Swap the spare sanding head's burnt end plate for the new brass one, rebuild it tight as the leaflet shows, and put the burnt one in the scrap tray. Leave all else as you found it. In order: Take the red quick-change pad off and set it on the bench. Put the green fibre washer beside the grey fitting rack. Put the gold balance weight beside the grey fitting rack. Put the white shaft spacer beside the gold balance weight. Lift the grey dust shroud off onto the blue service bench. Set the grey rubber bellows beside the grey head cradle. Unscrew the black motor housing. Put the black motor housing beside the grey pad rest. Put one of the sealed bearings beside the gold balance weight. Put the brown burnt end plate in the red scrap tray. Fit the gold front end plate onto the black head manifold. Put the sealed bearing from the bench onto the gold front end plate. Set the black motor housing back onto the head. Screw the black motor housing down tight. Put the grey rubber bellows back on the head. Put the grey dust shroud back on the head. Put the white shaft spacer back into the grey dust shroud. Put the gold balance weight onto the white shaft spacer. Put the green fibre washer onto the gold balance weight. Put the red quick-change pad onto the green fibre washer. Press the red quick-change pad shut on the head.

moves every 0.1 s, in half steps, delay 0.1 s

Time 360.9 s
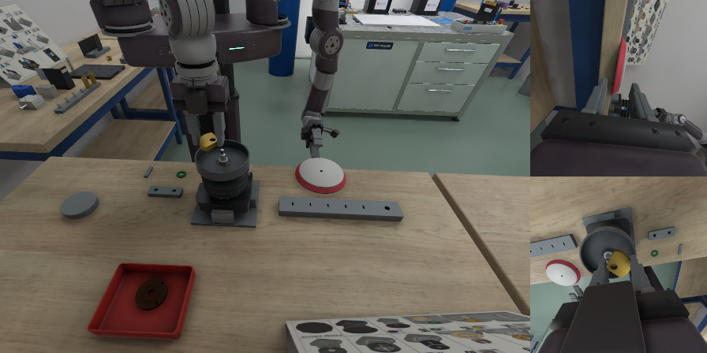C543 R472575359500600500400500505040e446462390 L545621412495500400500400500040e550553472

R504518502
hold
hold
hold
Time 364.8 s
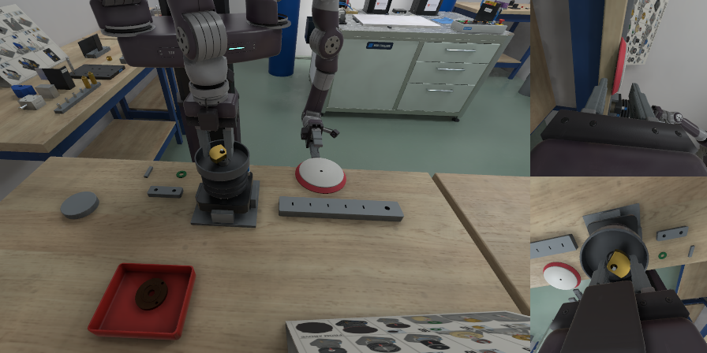C543 R475584359500600500400500505040e450468388 L545621412495500400500400500040e550553472

R497504500
R499504498
R497504500
R496504501
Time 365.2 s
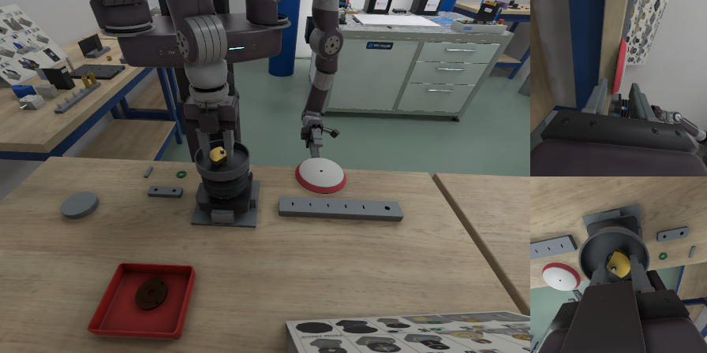C543 R475585359500600500400500505040e450469387 L545621412495500400500400500040e550553472

R497504502
R497504502
R498502501
R498504501
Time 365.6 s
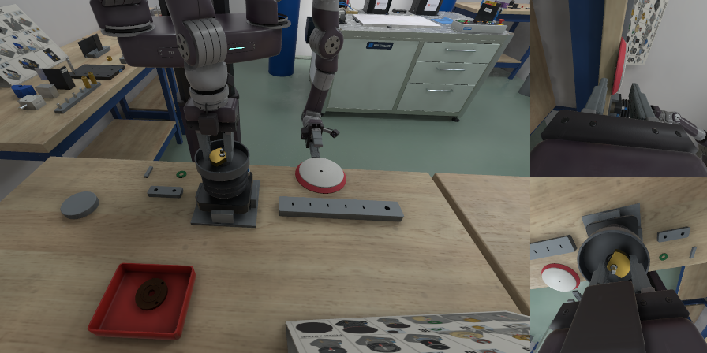C543 R475586359500600500400500505040e450469387 L545621412495500400500400500040e550553472

hold
R497498500
hold
hold
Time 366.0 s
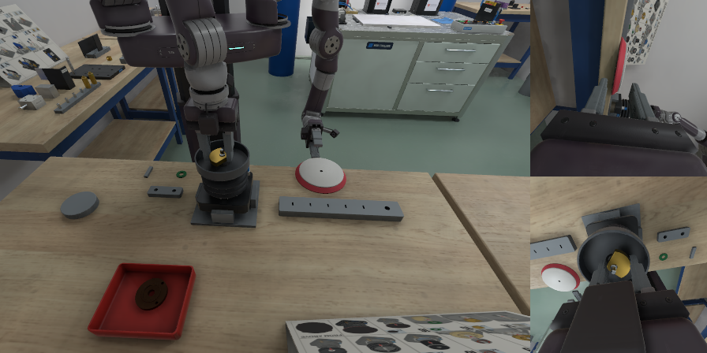C543 R475586359500600500400500505040e450470387 L545621412495500400500400500040e550553472

R498498501
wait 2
R497500500500500500515
R497500500500500500510
hold
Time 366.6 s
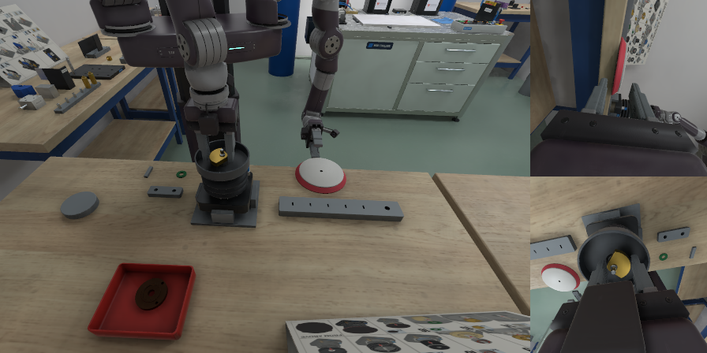C543 R475586359500600500400500505055e450470387 L545621412495500400500400500040e550553472

R498498501
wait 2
R498496501
R497480500
R494462502500500500503
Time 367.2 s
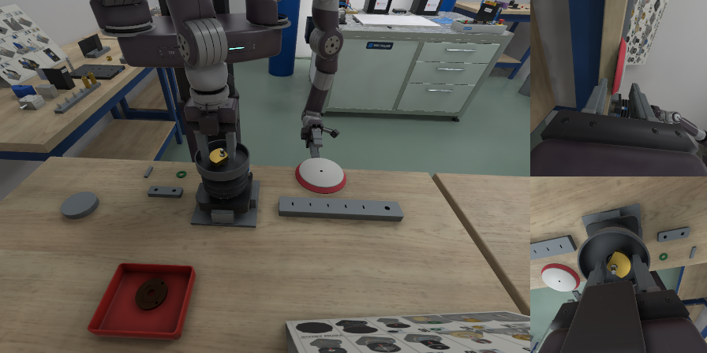C543 R475586359500600500400500505050e450469387 L545621412495500400500400500040e550553472

R483452514
R471454528500500500497
R454472538
R439492545500500500497
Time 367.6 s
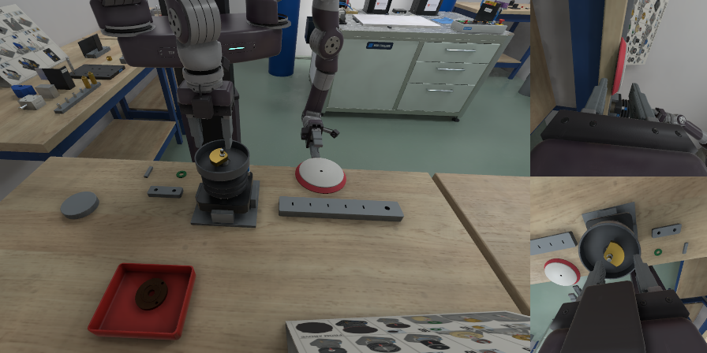C543 R472577361500600500400500505049e446462391 L545621412495500400500400500040e550553472

R433502547
R434504549
R437510549
R437520546
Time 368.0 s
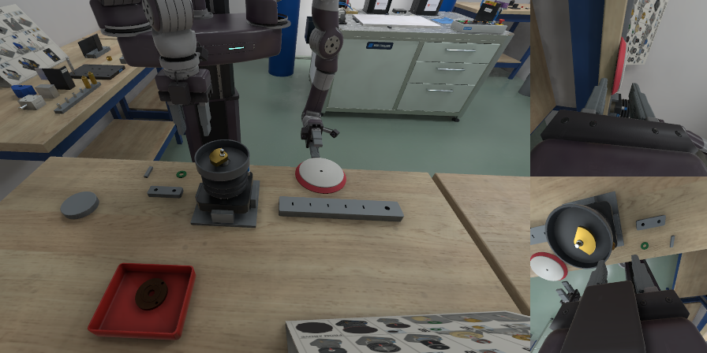C543 R459576371501600500400501505046e439457396 L545621412495500400500400500040e550553472

R442538540
R449554532501500502503
R455560530
R459560529500500500495
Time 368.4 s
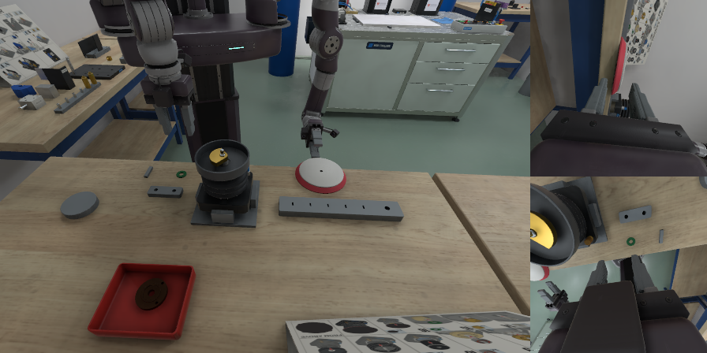C543 R447584380500600500400500505049e437460395 L545621413495500400500400500040e550553472

R467566526
R476570518
R486574511
R494576502
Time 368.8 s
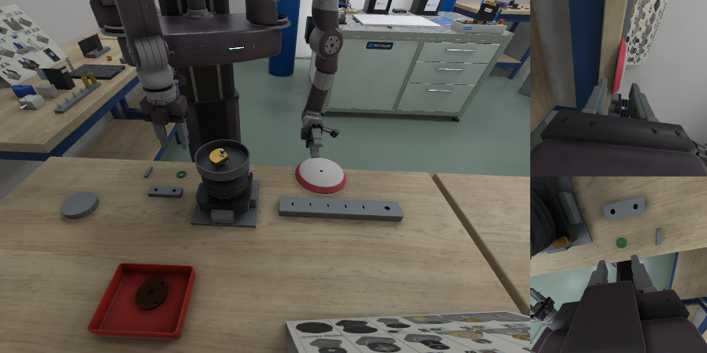C543 R441599385500600500400500505044e438472388 L545621412495500400500400500040e550553472

R497572500
R497564500
R496550501
R496536501
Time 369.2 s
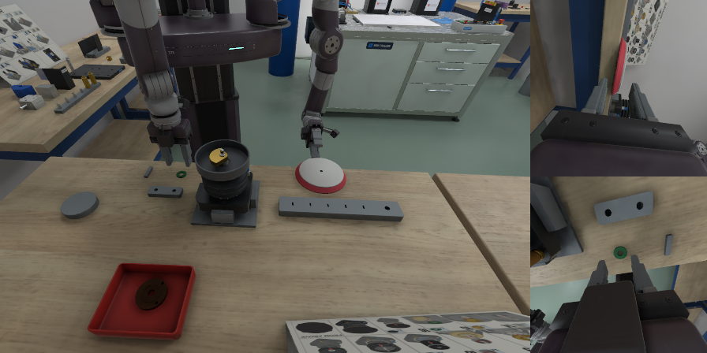C543 R440614385500600500400500505044e442487382 L545621412495500400500400500040e550553472

R498518501
R498504501
hold
hold
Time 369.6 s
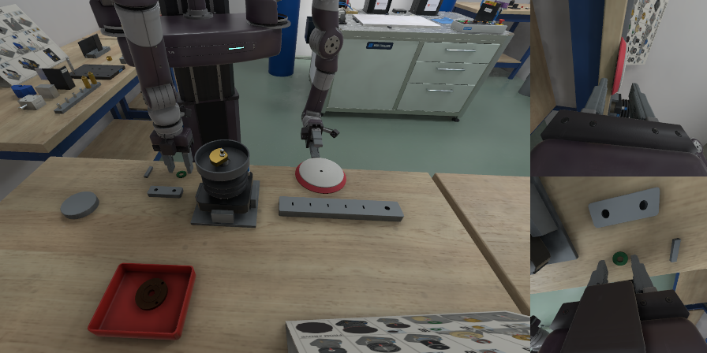C543 R440619385500600500400500505044e442492381 L545621412495500400500400500040e550553472

hold
R497502500500500500496
R497506500
R497510500
R496510501
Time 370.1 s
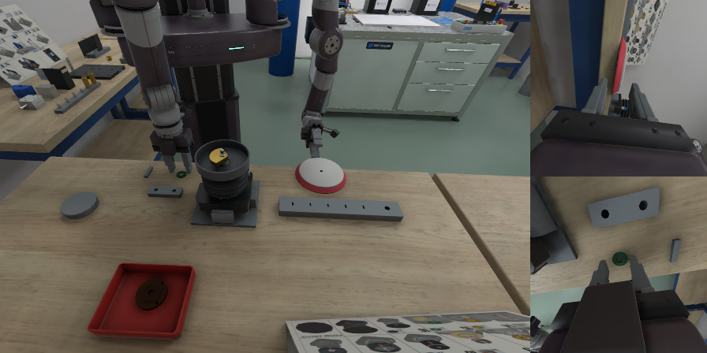C543 R440620385500600500400500505040e442493380 L545621412495500400500400500040e550553472

R496510501
R496508501
R496506501
R497504500
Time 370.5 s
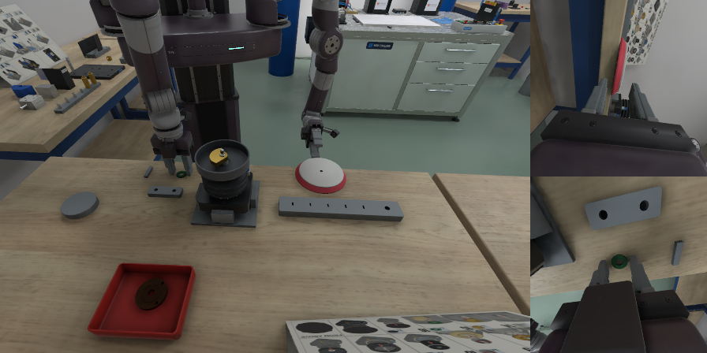C543 R439622385500600500400500505040e442495380 L545621412495500400500400500040e550553472

R497504500
hold
R497502500
R497502500
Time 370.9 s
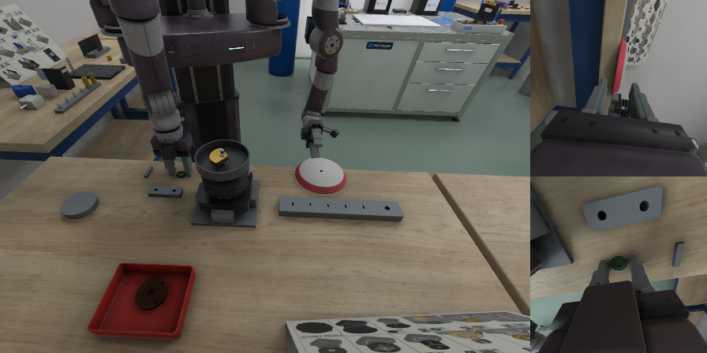C543 R439623385500600500400500505040e442496379 L545621412495500400500400500040e550553472

hold
hold
R497498500500500500494
hold
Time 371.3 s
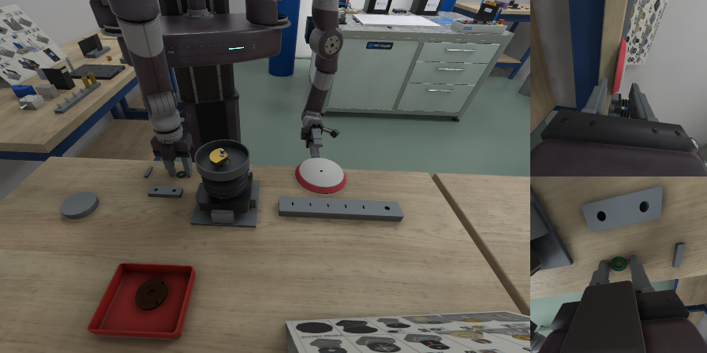C543 R439623385500600500400500505040e442497379 L545621412495500400500400500040e550553472

R498500501500500500494
R498500501
R498500501500500500494
hold
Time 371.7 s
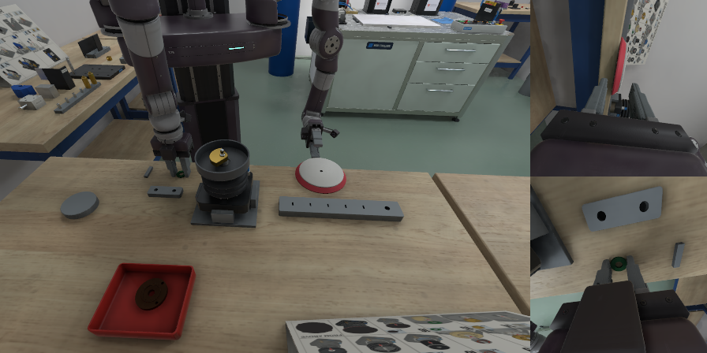C543 R439623385500600500400500505029e442497379 L545621412495500400500400500040e550553472

R497500500500500500494
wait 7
R497484500
R499466498
R499446498
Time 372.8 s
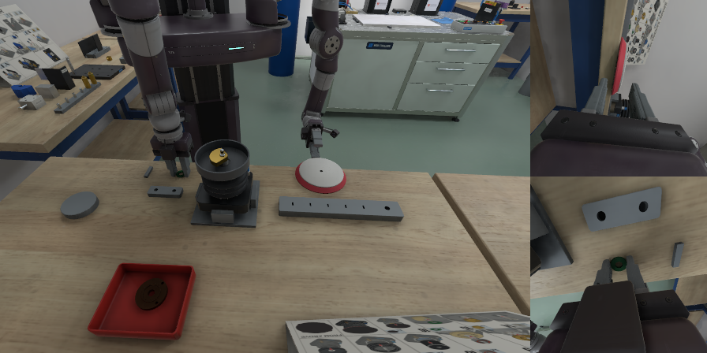C543 R439622385500600500400500505029e442495380 L545621412495500400500400500040e550553472

R497436500
R500430500
R504428502
R509428498
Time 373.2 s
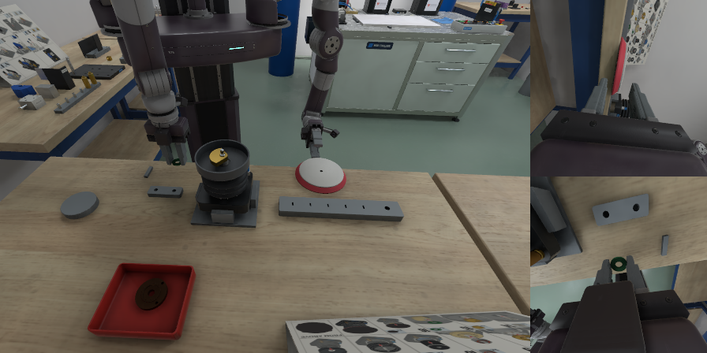C543 R439611385500600500400500505029e440482383 L545621412495500400500400500040e550553472

R512430493
R522434486
R528438478
R532440475
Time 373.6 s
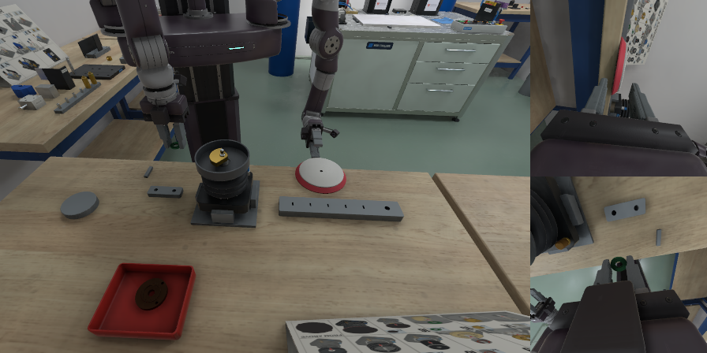C543 R442596384500600500400500505029e438468390 L545621412495500400500400500040e550553472

R532442473
R535444470
R539448469
R547460466
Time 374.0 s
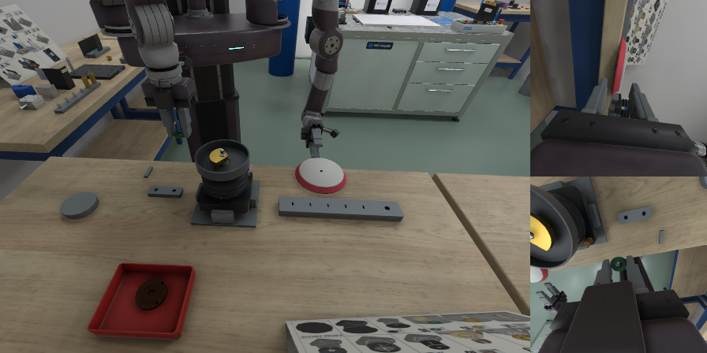C543 R449582378500600500400500505029e437459395 L545621412495500400500400500040e550553472

R552474462
R556484459
R558492457
R558498457
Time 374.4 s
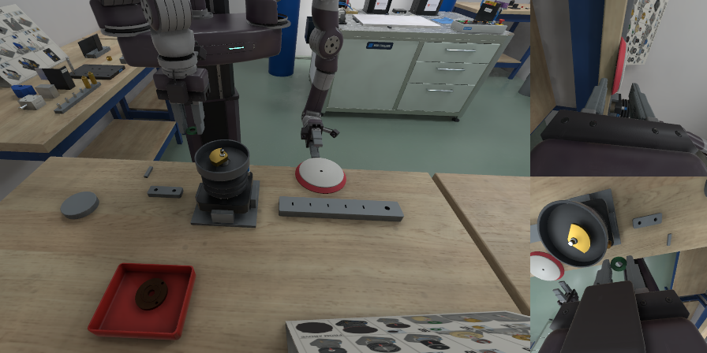C543 R461576370499600500400499505029e440457395 L545621412495500400500400500040e550553472

R555498457
R551498458
R541502465
R524512479
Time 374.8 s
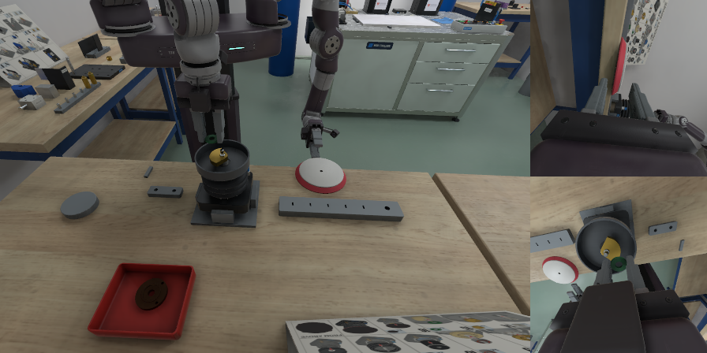C543 R473576361499600500400499505029e447462391 L545621412495500400500400500040e550553472

R508520491
R499516498
R496504501499500498500
hold
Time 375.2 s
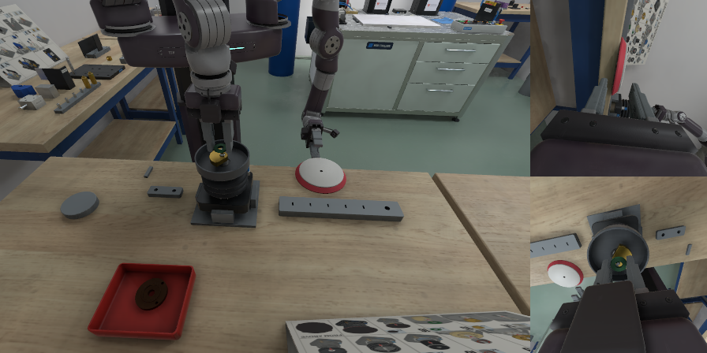C543 R477579358500600500400500505029e449465389 L545621412495500400500400500040e550553472

hold
hold
hold
R500500500
R500502500
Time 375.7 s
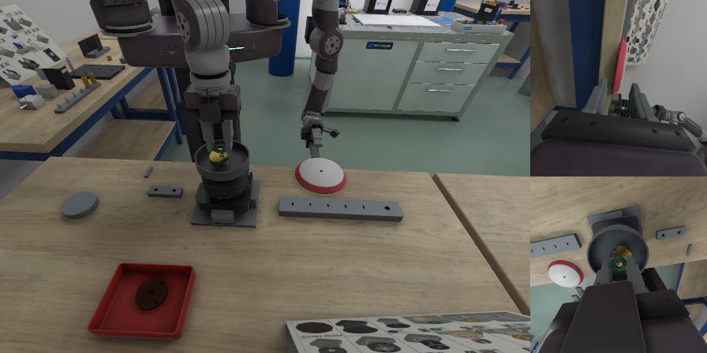C543 R476579358500600500400500505029e449465389 L545621412495500400500400500040e550553472

R500504500
R498506501
R498506501
R498506501
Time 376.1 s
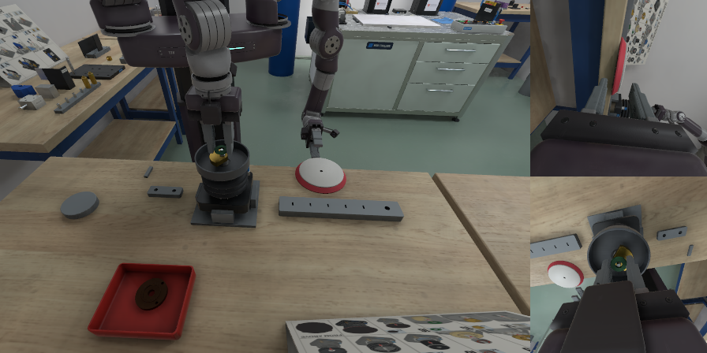C543 R477580358500600500400500505029e450466388 L545621412495500400500400500040e550553472

R498506501
R498506501
R498506501
hold
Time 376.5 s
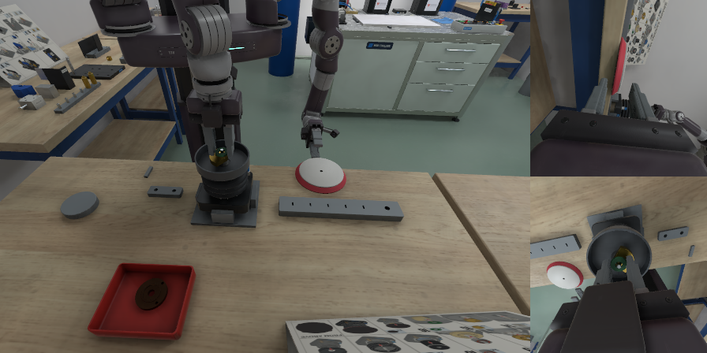C543 R477581358500600500400500505029e450467388 L545621412495500400500400500040e550553472

hold
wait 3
R496500501
hold
R496502501
